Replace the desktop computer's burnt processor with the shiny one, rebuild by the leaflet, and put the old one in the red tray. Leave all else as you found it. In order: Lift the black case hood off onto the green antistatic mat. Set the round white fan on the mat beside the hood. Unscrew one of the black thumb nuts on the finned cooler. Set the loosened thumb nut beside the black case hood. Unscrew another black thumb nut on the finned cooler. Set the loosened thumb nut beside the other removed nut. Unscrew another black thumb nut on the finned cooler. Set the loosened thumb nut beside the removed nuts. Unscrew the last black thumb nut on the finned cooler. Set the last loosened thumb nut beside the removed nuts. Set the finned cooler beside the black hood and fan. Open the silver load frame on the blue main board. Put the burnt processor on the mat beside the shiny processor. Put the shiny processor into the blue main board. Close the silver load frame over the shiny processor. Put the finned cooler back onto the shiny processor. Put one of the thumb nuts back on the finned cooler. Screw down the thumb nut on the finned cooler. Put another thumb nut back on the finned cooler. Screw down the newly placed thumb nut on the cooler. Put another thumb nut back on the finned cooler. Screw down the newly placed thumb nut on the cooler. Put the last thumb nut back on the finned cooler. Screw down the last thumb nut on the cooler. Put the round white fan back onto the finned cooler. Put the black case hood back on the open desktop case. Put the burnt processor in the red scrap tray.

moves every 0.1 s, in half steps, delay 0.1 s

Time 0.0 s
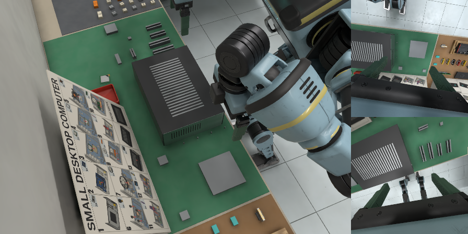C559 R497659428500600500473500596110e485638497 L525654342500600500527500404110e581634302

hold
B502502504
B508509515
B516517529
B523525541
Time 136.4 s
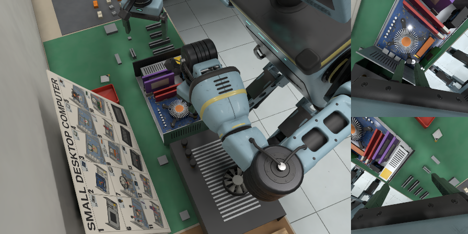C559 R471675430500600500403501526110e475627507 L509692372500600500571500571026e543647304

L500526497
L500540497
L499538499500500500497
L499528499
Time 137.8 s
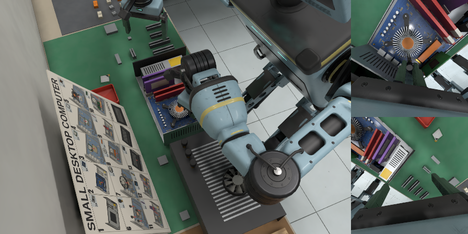C559 R471675430500600500403501526110e475627507 L509700372500600500560500580017e544652303

L499500499500388500500
L500500500500384500500
L500500500500384500500
L500500500500386500500e500500500
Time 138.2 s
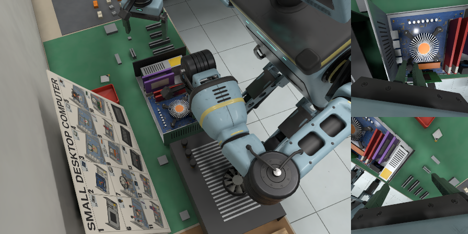C559 R471675430500600500403501526110e475627507 L509700372500600500473500596017e544654303

L500500500500384500500
L500500500500386500500
L500500500500386500500
L500500500500384500500e499502501
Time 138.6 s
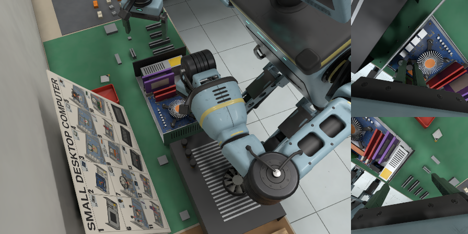C559 R471675430500600500403501526110e475627507 L509700372500600500410500544017e544655304

L500500500500384500500
L500500500500380500500
L500500500500380500500
L499500499500380500500e501502499
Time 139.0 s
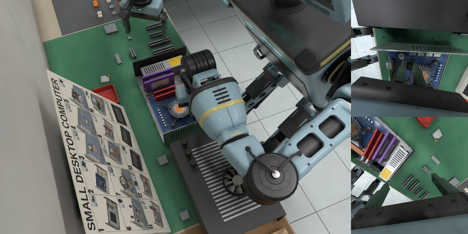C559 R471675430500600500403501526110e475628507 L509700372500600500409500459017e544656304

L499500499500380500500
L499500499500384500500
L499500499500386500500
L499500499500386500500
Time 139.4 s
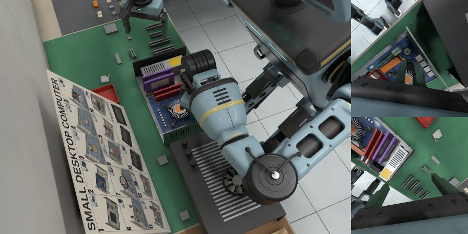C559 R471675430500600500403501526110e475628507 L509700372500600500472500404017e544657304

L499500499500382500500e500504500
L499500499500380500500
L499500499500380500500
L499500499500380500500
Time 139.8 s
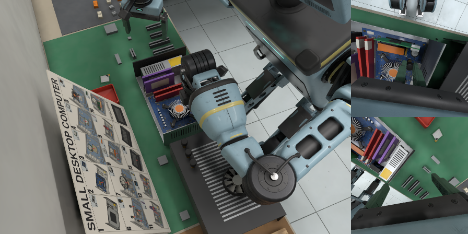C559 R471675430500600500403501526110e475628507 L509700372500600500547500412017e544658304

L499500499500380500500e501506501
L499500499500378500500
L497500500500396500500
L497500500500444500500
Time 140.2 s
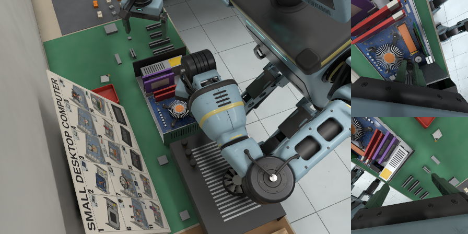C559 R471675430500600500403501526110e475627507 L509700372500600500599500487017e544661305

hold
L497500500500498500500
hold
L500500500
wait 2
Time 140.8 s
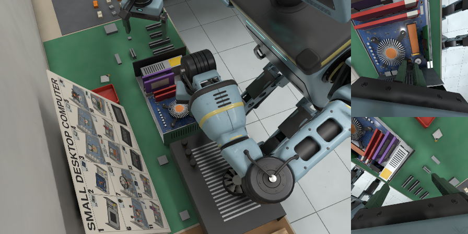C559 R471675430500600500403501526110e475627507 L509700372500600500600500495017e544661305

hold
L500500500500510500515e499486499
L499502499500526500506e500462492
L499500499500560500500e501446487
L500498500500594500500
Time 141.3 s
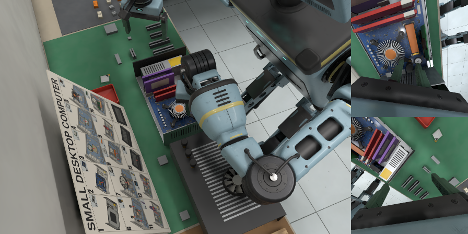C559 R471675430500600500403501526110e475627507 L509700372500600500598500481024e544654304

L500500500500614500500e500480497
L500502500500620500500
L500500500500620500500
L500500503500620500500
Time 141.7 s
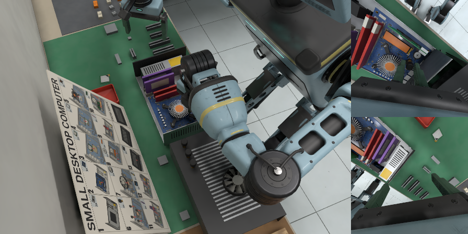C559 R471675430500600500403501526110e475627507 L509700372500600500561500421023e544652303

L500500503500618500500
L500500500500616500500e500492500
L501500499500618500500
L500500500500618500500
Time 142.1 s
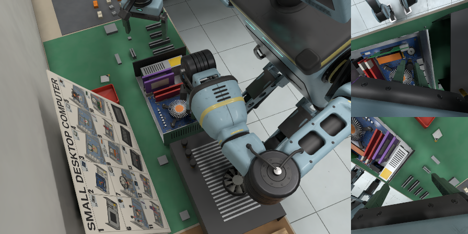C559 R471675430500600500403500526110e475627507 L509700372500600500468500405023e544651303

L500500500500618500500
L500498500500618500500e499492501
L500500500500616500500
L500500500499614501500
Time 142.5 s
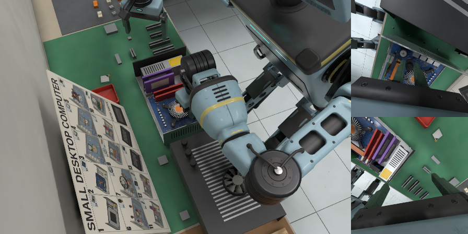C559 R471675430500600500403501526110e475627507 L509700372500600500407500464023e544650303

L500500500500614500500
L500500500500614500500e500494500
L500500500500614500500
L500500500500616500500
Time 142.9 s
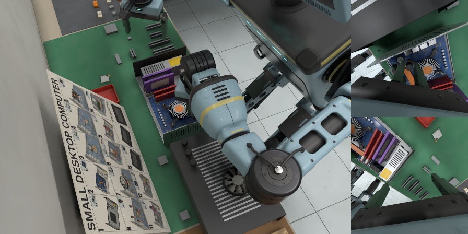C559 R471675430500600500403501526110e475627507 L509700372500600500411500546023e544650303

L500500500500616500500
L500500500500614500500e499494501
L500500500500616500500
L500500500500618500500
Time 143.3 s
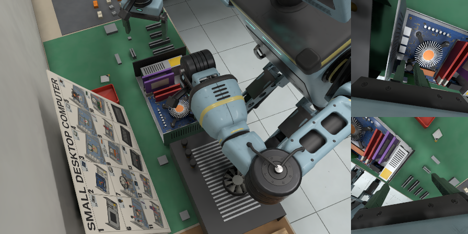C559 R471675430500600500403501526110e475627507 L509700372500600500476500597023e544649303

L500500500500618500500
L500502500501616501500e501496499
L500502500501602501500
L500500500500560500500
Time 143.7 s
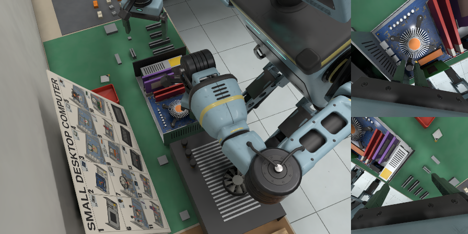C559 R471675430500600500403501526110e475627507 L509701372500600500558500581023e544649303

hold
hold
L500500500500490500491
L500500500500476500500
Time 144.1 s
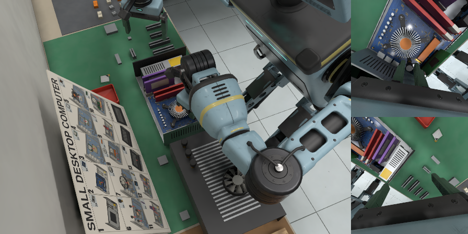C559 R471675430500600500403501526110e475627507 L509700372500600500570500571022e544649303

L500500500500440500500
L500500500500404500500
L500500500500388500500e500496500
L500498500500386500500
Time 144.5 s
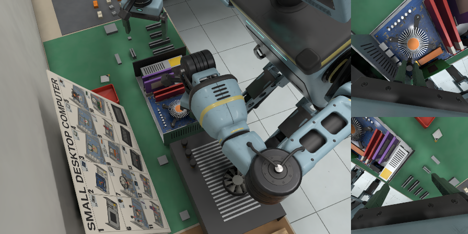C559 R471675430500600500403501526110e475627507 L509700372500600500526500597017e544649303

L500498500500384500500
L500498500500386500500
L500498500500384500500e499498501
L499498501500382500500
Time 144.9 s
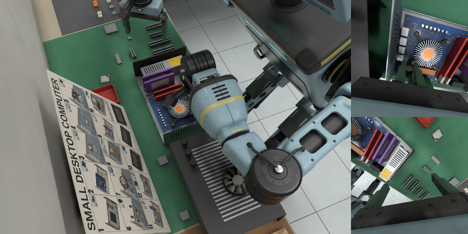C559 R471675430500600500403501526110e475627507 L509700372500600500444500583017e544650303

L499498501500382500500
L499498501500382500500
L499498501500384500500e500498500
L499498501500386500500
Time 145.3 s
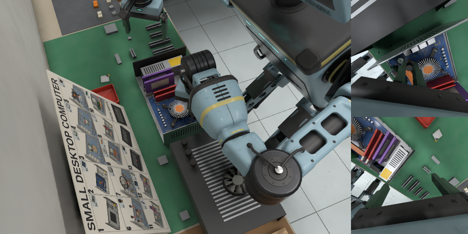C559 R471675430500600500403500526110e475627507 L509700372500600500401500510017e544650303

L499498501500386500500
L499498501500386500500
L499498501500384500500e499498501
L497498500500384500500
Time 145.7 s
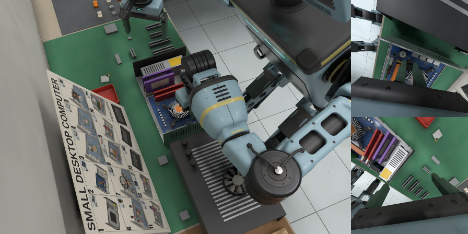C559 R471675430500600500403501526110e475627507 L509700372500600500426500432017e544651303

L497498500500386500500
L497498500500382500500
L497498500500380500500e500500500
L497498500500382500500
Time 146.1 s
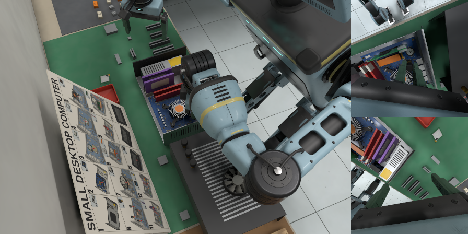C559 R471675430500600500403501526110e475627507 L509700372500600500503500400017e544652303

L497498500499384501500
L496498499499384501500e499502501
L496498499500384500500
L497498500500384500500
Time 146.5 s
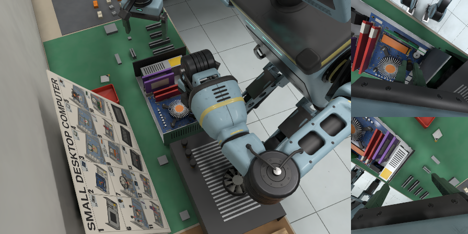C559 R471675430500600500403501526110e475627507 L509700372500600500578500437017e544653303

L497498500499392501500e499500501
L499498499499432501500
L499498499499474501500
hold
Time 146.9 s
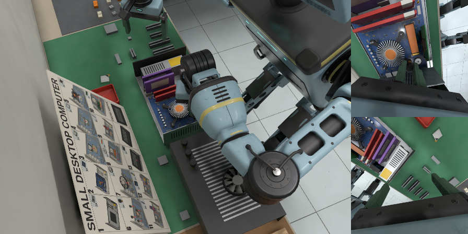C559 R471675430500600500403501526110e475627507 L509700372500600500600500494017e544653303

hold
L499498499500510500515
L499498499500526500506
L499500499500564500500
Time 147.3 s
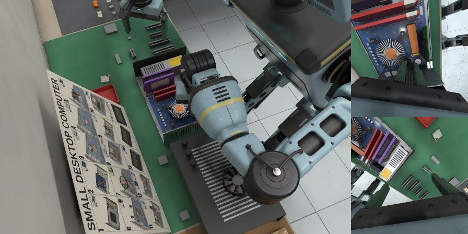C559 R471675430500600500403501526110e475627507 L509700372500600500600500492021e544653303

L500500500500600500500e499494501
L500500500500614500500
L501500499500616500500
L501502499500618500500e500494500
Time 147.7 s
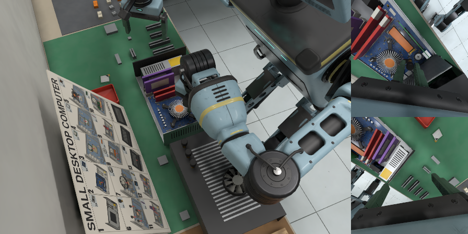C559 R471675430500600500403501526110e475627507 L509700372500600500569500427023e544652303

L501500501500620500500
L501500501500618500500
L500500500500614500500
L499500499500614500500e500492500
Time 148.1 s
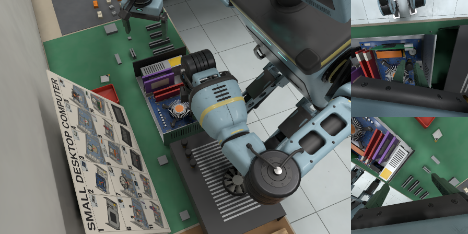C559 R471675430500600500403501526110e475627507 L509700372500600500488500401023e544652303

L500498500500614500500
L500498500500616500500
L500500500500614500500
L500502500500614500500e499496501
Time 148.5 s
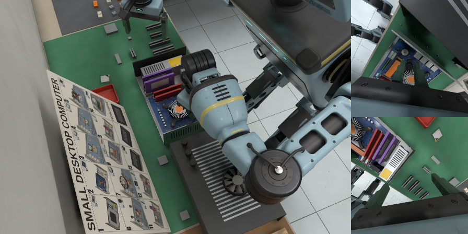C559 R471675430500600500403501526110e475627507 L509700372500600500418500443023e544651303

L500500500500614500500
L500500500500614500500
L500500500500616500500
L500500500500618500500e499492501
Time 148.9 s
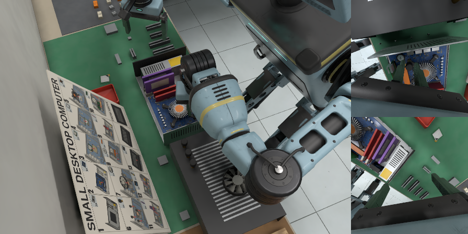C559 R471675430500600500403501526110e475627507 L509700372500600500403500524023e544651303

L500500500500618500500
L500500500500618500500
L500500500500618500500
L500500500500616500500e500494500
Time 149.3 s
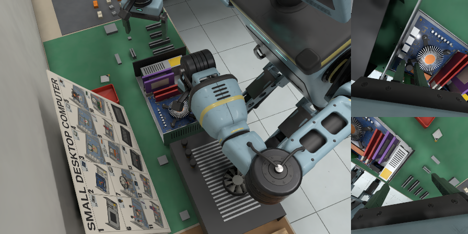C559 R471675430500600500403501526110e475627507 L509700372500600500456500590023e544650303

L501500501500614500500
L500498500500614500500
L500500500500614500500
L500500500500604500500e500496500
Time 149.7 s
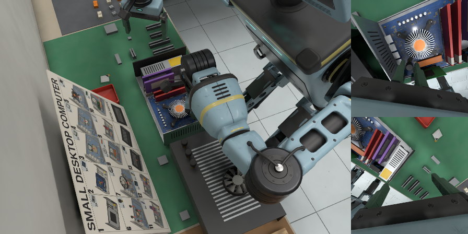C559 R471675430500600500403501526110e475627507 L509700372500600500539500592023e544649303

L500500500500564500500
L500500500500522500500
L500500500
hold
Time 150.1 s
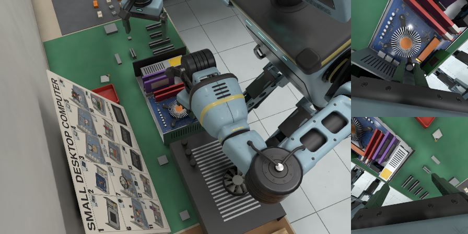C559 R471675430500600500403501526110e475627507 L509700372500600499571500571023e544649303

L500500500500498500491
L500500500500490500500
L500500500500472500500
L500498500501436501500
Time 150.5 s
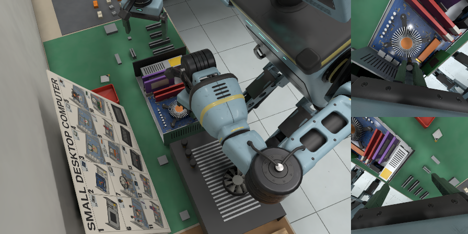C559 R471675430500600500403501526110e475627507 L509700372500600499564500577017e544649303

L500498500501404501500
L500498500500388500496e499498501
L500500500500384500500
L500500500500386500500
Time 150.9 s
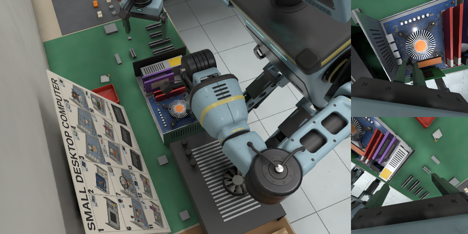C559 R471675430500600500403501526110e475627507 L509700372500600500492500600017e544649303

L500500500500386500500e500498500
L499500501500384500500
L499500501500380500500
L499500501500382500500e499502501
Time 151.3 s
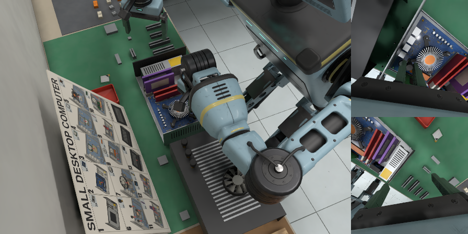C559 R471675430500600500403500526110e475627507 L509700372500600500419500559017e544650303

L499500501500384500500
L499500501500386500500
L499500501500384500500e500502500
L500500500500384500500
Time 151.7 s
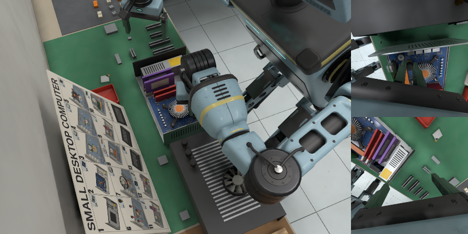C559 R471675430500600500403500526110e475627507 L509700372500600500403500477017e543650303

L500500500500386500500
L500500500500386500500e500498500
L500500500500384500500
L500500500500384500500
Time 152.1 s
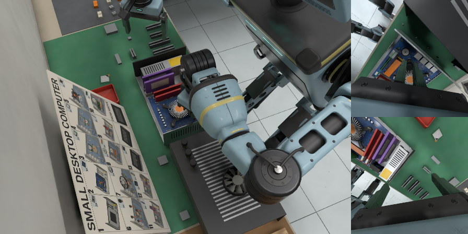C559 R471675430500600500403501526110e475627507 L509700372500600500444500417017e544651303

L500500500500384500500
L500500500500384500500e500500500
L500500500500386500500
L500498500500386500500
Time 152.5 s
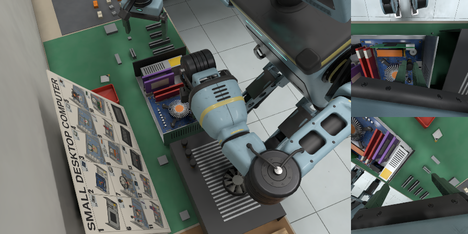C559 R471675430500600500403501526110e475627507 L509700372500600500536500407017e544651303

L500498500500382500500
L500498500500380500500e499500501
L500498500500378500500
L500498500500394500500
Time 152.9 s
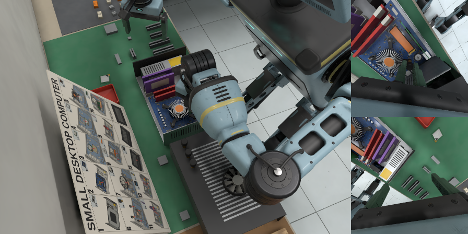C559 R471675430500600500403501526110e475628507 L509700372500600500595500468017e544652303

L500498500500438500500
hold
hold
L500498500500510500514
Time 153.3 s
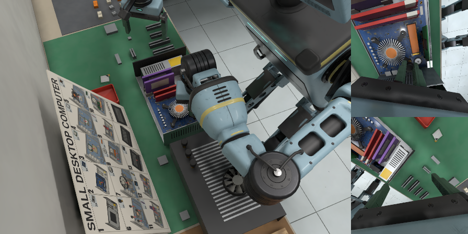C559 R471675430500600500403500526110e475627507 L509700372500600500600500495017e544653303

L499498501500526500506
L499500501500560500500e499490501
L500500500500594500500
L501500499500614500500
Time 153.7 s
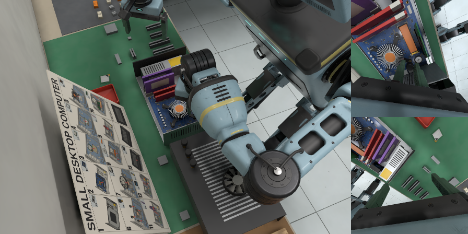C559 R471675430500600500403501526110e475627507 L509699372500600500589500454023e544651303

L501500499500618500500
L500500500500618500500
L500500500500616500500e499492501
L500502500500614500500
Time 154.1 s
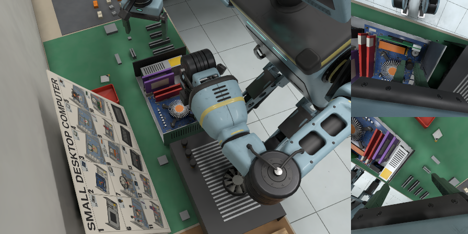C559 R471675430500600500403501526110e475627507 L509700372500600500522500403023e544651303

L500500500499614501500
L500500500500616500500
L500500500500616500500e499494501
L500500500500614500500
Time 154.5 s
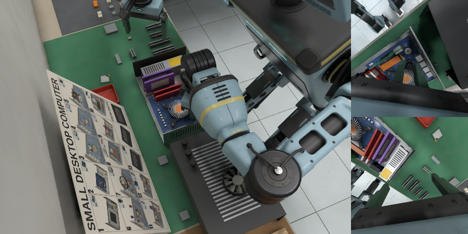C559 R471675430500600500403501526110e475627507 L509700372500600500441500419023e544651303

L501500499500614500500
L500500500500614500500
L500500500500614500500e499492501
L500500500500616500500
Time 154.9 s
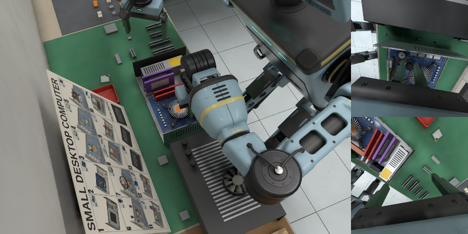C559 R471675430500600500403501526110e475627507 L509700372500600500400500491023e544650303

L499500499500616500500
L499500499500614500500
L499500501500614500500e499494501
L500500503500614500500
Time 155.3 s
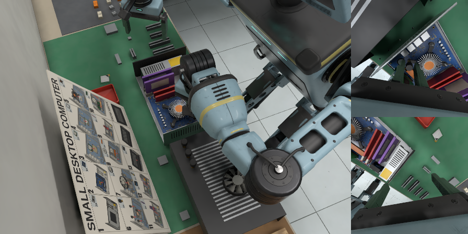C559 R471675430500600500403501526110e475627507 L509700372501600500428500569023e544650303

L500500500501614501500
L500500500501614501500
L500500500500616500500e499494501
L501500501500618500500
